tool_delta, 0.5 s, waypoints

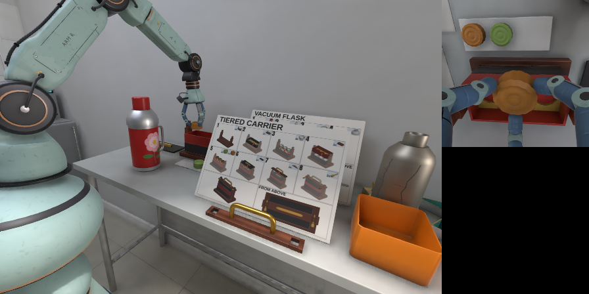R -105 190 904, 10 100 1, -48 4 87, 47, tips 0 -32 146, 27 15 146, -27 16 146. Base. Camera 1238, 1 32 95, 100 -3 0

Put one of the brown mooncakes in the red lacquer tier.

R408483527508500568485t500508498i489493496m510494496 B500500500
